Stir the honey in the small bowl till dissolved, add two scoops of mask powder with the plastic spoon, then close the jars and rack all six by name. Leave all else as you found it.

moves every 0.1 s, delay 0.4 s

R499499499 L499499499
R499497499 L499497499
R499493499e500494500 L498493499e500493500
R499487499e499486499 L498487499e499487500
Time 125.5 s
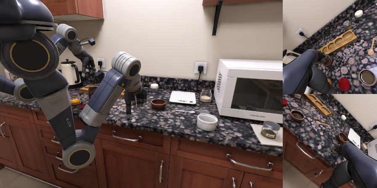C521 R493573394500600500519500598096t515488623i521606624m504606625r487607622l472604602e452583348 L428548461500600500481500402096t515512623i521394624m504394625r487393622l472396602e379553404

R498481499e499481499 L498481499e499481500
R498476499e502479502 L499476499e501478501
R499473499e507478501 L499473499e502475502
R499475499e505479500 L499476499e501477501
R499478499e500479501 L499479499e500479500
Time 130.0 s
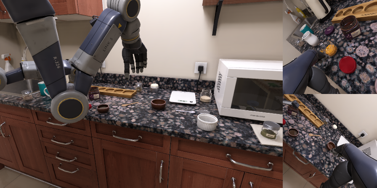C521 R493533394500600500519500598096t515488623i521606624m504606625r487607622l472604602e452544348 L411585454500600500563500422096t515512623i521394624m504394625r487393622l472396602e366535383

B530469484
B536462481
B540457479
B542455477
B542455476
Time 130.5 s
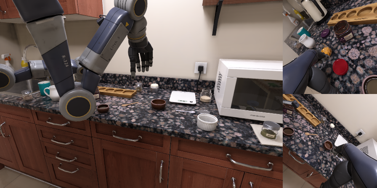C521 R504533396500600500522500598096t515488623i521606624m504606625r487607622l472604602e463544353 L424585459501600500560500420096t515512623i521394624m504394625r487393622l472396602e378535391

B540457478
B536462481
B530468484
B523476487
B514485492
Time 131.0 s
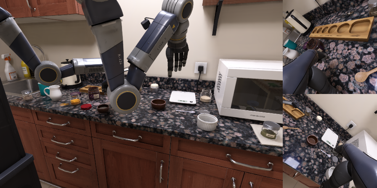C521 R539534403500600500530500595096t515488623i521606624m504606625r487607622l472604602e493544363 L465585473500600500553500415096t515512623i521394624m504394625r487393622l472396602e411535408

B506494497
hold
hold
hold
hold
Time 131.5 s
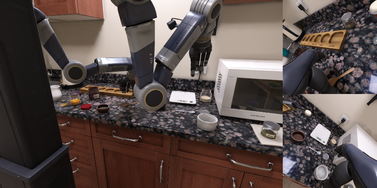C521 R556534405499600500534500594096t515488623i521606624m504606625r487607622l472604602e507544366 L484585478500600500549500413096t515512623i521394624m504394625r487393622l472396602e427536414

hold
hold
hold
hold
hold
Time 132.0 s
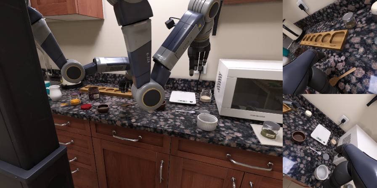C521 R555533405500600500534500594096t515488623i521606624m504606625r487607622l472604602e507544367 L483585478500600500550500413096t515512623i521394624m504394625r487393622l472396602e428535415

hold
Li499500500m500508500r500503501
Li497500500m500530494r500525500l501510505
Li495500500m501553474r501555484l504540505
Li495500500m502550454r502558458l507562483
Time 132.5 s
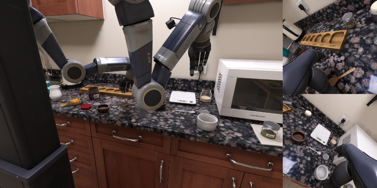C521 R554533405500600500534500594096t515488623i521606624m504606625r487607622l472604602e507544367 L483585478500600500550500413096t515512623i521394624m504394625r487393622l472396602e428535415

Lm502528458r502536447l506550456
Lm501508476l503523457
Ll500502478
Lr500500496l500500494
Ll501500498
